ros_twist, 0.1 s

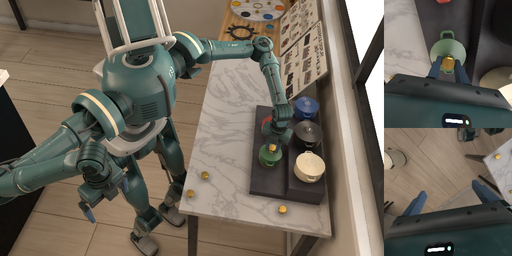R 274 -381 380, 0 0 -100, 0 100 0, 110. L 462 285 115, 1 0 -100, 98 19 1, 31. Base. Camera 737 -598 1216, -41 52 -75, 78 63 1

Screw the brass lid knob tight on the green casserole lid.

right_twist: {linear: {x: 0.000, y: 0.000, z: 0.000}, angular: {x: 0.00, y: 0.00, z: 0.00}}
right_gripper: {position: 0.110}
left_twist: {linear: {x: 0.006, y: -0.004, z: 0.000}, angular: {x: -0.01, y: 0.01, z: -1.60}}
left_gripper: {position: 0.000}
cmd_vel: {linear: {x: 0.000, y: 0.000}, angular: {z: 0.00}}
